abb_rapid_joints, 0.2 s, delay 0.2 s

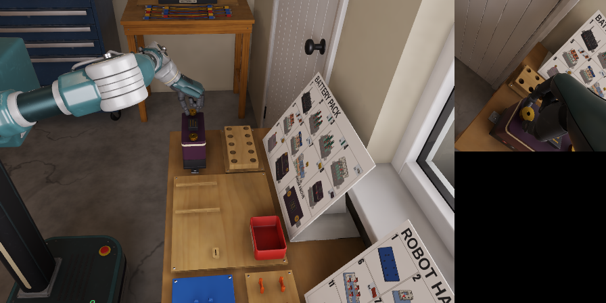R joints 106 -2 -108 92 66 -70 94, 519 196 120, 0 0 -100, 99 14 0, 8, tips 9 31 125, 20 63 126, 7 45 70, -10 42 62, -22 41 56. Torso joints 598. Camera 563 -749 758, 6 75 -65, 100 -6 2
MoveAbsJ [105.5,-1.6,-108.3,92.2,66.4,-69.8,94.1], vmax, fine, tool0;
g_MoveTo 7.8;
Set_thumb [9.0,31.0,124.7];
Set_index [20.4,63.0,125.6];
Set_middle [6.7,44.6,70.2];
Set_ring [-10.2,41.9,62.0];
Set_little [-22.0,41.0,56.0];
Set_torso [597.7];

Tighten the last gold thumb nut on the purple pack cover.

MoveAbsJ [105.6,-1.7,-108.3,92.2,66.5,-69.9,94.1], vmax, fine, tool0;
g_MoveTo 9.2;
Set_thumb [16.3,27.7,124.4];
Set_index [14.8,66.5,125.4];
Set_middle [6.7,44.5,70.2];
Set_ring [-10.2,41.9,61.6];
Set_little [-21.6,41.0,55.2];
